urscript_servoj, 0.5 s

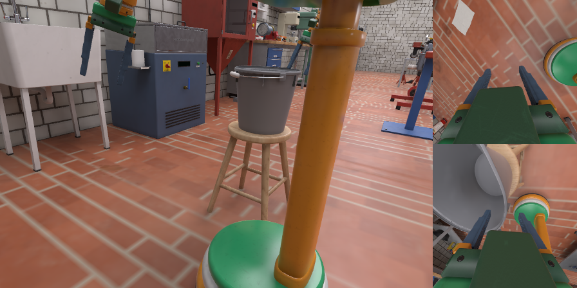R joints 89 133 -119 92 -67 60 -135, 117 -437 724, 27 22 -94, -96 15 -24, 64. L joints 45 74 -72 127 46 -74 23, 331 272 725, 29 14 -95, -54 -80 -28, 64. Torso joints 688. Camera -214 631 796, 51 -78 -35, -83 -56 4
servoj([1.5582, 2.3154, -2.0689, 1.6111, -1.1748, 1.0390, -2.3588]) # right
rq_move(52) # right
servoj([0.7901, 1.2904, -1.2491, 2.2094, 0.8109, -1.2983, 0.3974]) # left
rq_move(50) # left
set_torso([0.688])

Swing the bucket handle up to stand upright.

servoj([1.2440, 2.2895, -1.8065, 2.0871, -1.5062, 1.0120, -1.9225]) # right
servoj([0.7928, 1.2931, -1.2470, 2.2130, 0.8155, -1.3006, 0.3962]) # left
set_torso([0.687])
